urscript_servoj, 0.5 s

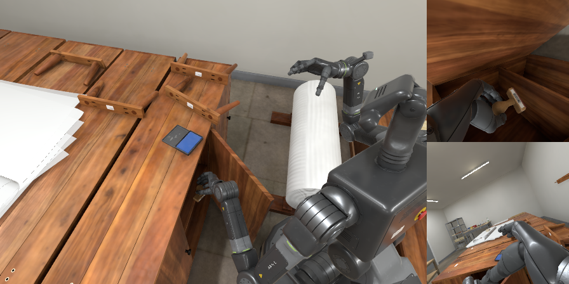R joints 63 20 -3 119 -90 71 -134, 466 -55 653, -26 93 -27, 83 36 42, 96, tips 15 -12 123, 21 106 124, 4 106 125, -13 107 122, -28 104 102. L joints 8 31 5 124 21 -70 -65, 488 376 222, 46 63 -62, -54 76 37, 23, tips 15 -27 124, 21 -65 126, 4 -65 126, -13 -59 121, -28 -61 109. Torso joints 105. Camera 41 576 1182, 53 -31 -79, -51 -86 0
servoj([1.0960, 0.3531, -0.0584, 2.0776, -1.5656, 1.2338, -2.3362]) # right
rq_move(0) # right
set_thumb([0.015, -0.012, 0.123]) # right
set_index([0.021, 0.106, 0.124]) # right
set_middle([0.004, 0.106, 0.125]) # right
set_ring([-0.013, 0.107, 0.122]) # right
set_little([-0.028, 0.104, 0.102]) # right
servoj([0.1481, 0.5485, 0.0810, 2.1599, 0.3664, -1.2254, -1.1410]) # left
rq_move(193) # left
set_thumb([0.015, -0.027, 0.124]) # left
set_index([0.021, -0.065, 0.126]) # left
set_middle([0.004, -0.065, 0.126]) # left
set_ring([-0.013, -0.059, 0.121]) # left
set_little([-0.028, -0.061, 0.109]) # left
set_torso([0.105])

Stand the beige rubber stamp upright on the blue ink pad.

servoj([1.0952, 0.3536, -0.0581, 2.0785, -1.5657, 1.2338, -2.3361]) # right
servoj([0.4127, 0.5894, 0.0417, 2.3466, 0.5153, -1.6442, -1.0501]) # left
rq_move(232) # left
set_thumb([0.018, -0.048, 0.118]) # left
set_index([0.020, -0.052, 0.121]) # left
set_middle([0.004, -0.058, 0.123]) # left
set_ring([-0.013, -0.060, 0.121]) # left
